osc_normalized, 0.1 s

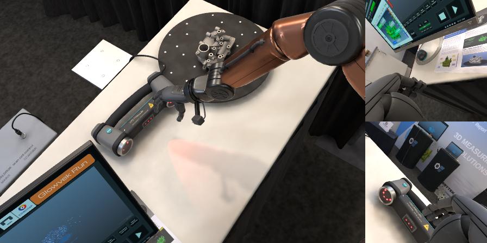R 483 -578 898, 25 8 -96, 81 -56 17, 55, tips 12 6 105, 18 73 106, 3 74 105, -10 75 102. L 425 -58 913, 0 0 -100, -100 0 0, 81, tips 13 10 103, 18 -89 104, 3 -89 105, -11 -90 102. Camera 450 -96 1715, 0 -48 -88, -99 15 -8

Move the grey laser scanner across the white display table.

[0.071, -0.072, -0.021, 0.024, -0.037, -0.092, -0.40, 0.000, 0.000, 0.000, 0.000, 0.000, 0.000, 0.000, 0.000, 0.000, 0.000, 0.000, 0.000, 0.000, 0.000, 0.000, 0.000, 0.000, 0.000, -1.00, 0.000, 0.000, 0.000, 0.000, 0.000, 0.000, 0.000, 0.000, 0.000, 0.000, 0.000, 0.000]
